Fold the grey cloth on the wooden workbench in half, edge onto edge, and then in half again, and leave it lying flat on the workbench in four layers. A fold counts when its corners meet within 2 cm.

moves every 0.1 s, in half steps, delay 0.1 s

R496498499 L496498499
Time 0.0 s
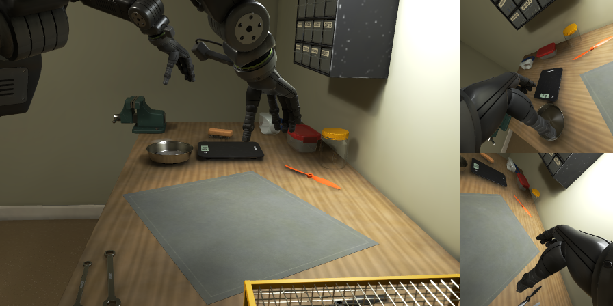C518 R516545412500600500564500577080t513490603i518589604m503590605r489590602l476588586e462449358 L465540528500600500436500423081t513510603i518411604m503410605r489410602l476412586e378478531

R498498500502500500500
R507498505506502497500
R522498511513504492500
R539498516522510486500
R557500517527516481500e527554463 L498500500
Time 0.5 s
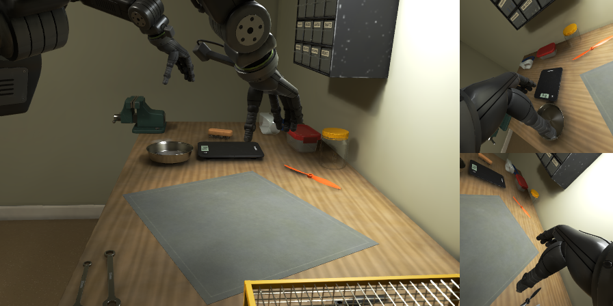C518 R517545413501600503565497576080t513490603i518589604m503590605r489590602l476588586e462450357 L465540528500600500436500423081t513510603i518411604m503410605r489410602l476412586e378478531

R573508511529524477500e534570458
R583522499523530476500e540586457
R581542489511536482500e546600460
R570564481501538492500e548604468
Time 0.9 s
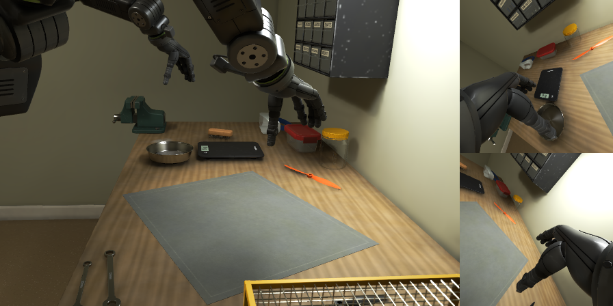C518 R529546415514598517571478567080t513490603i518589604m503590605r489590602l476588586e467460350 L465540528500600500436500423081t513510603i518411604m503410605r489410602l476412586e378478531

R547584480489536506500e547604476
R524594484482528517500e545600489
R499594492477518524500e540592496
R484584501480508527500e535576505
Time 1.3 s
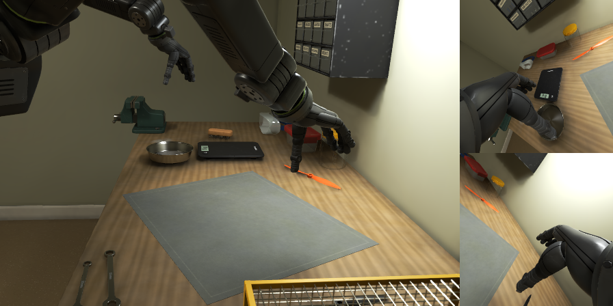C518 R539558412517598512583479552080t513490603i518589604m503590605r489590602l476588586e474477346 L465540528500600500436500423081t513510603i518411604m503410605r489410602l476412586e378479531

R477566506484502525500e527558506
R479542505489500518500e519538507
hold
hold
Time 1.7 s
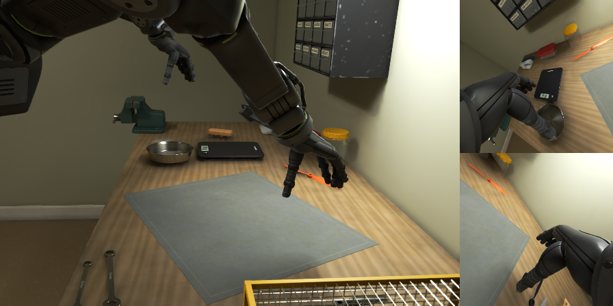C518 R536570412503600502587497550080t513490603i518589604m503590605r489590602l476588586e479487346 L465540528500600500436500423081t513510603i518411604m503410605r489410602l476412586e378478531

R496500501
hold
hold
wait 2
R496498499
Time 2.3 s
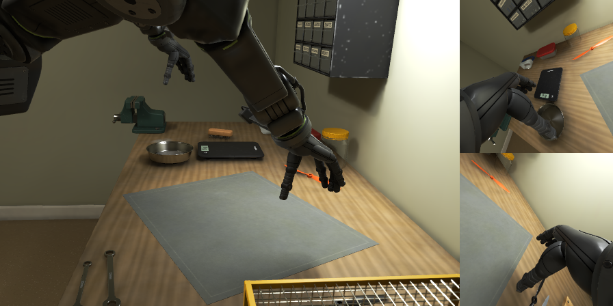C518 R536571412501600501587499550080t513490603i518589604m503590605r489590602l476588586e479488346 L465540528500600500436500423081t513510603i518411604m503410605r489410602l476412586e378478531

R494496499
R492496499
hold
hold
hold
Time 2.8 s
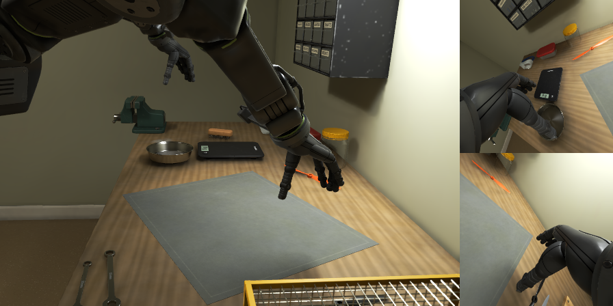C518 R535571412501600501587499550080t513490603i518589604m503590605r489590602l476588586e479488346 L465540528500600500436500423081t513510603i518411604m503410605r489410602l476412586e378478531

R498510498t500502501i500498501m500497500r500497500l500498501 L508524485500504500500t500498501i500502501m500503500r500503500l500502501
R498524498t500508501i500492501m500492500r500492500l500494503 L518552471500510500500t500492501i500508501m500508500r500508500l500506503
R498538500t500511501i500488501m500488500r500488500l500492504 L528582457500516498500t500489501i500512501m500512500r500512500l500508504
R498544500t500512500i500488500m500488500r500488500 L533596452502518498500t500488500i500512500m500512500r500512500
R498548500t500512500i500489500m500488500r500488500l501494503 L533606450502520498500t500488500i500511500m500512500r500512500l500506503e550560484
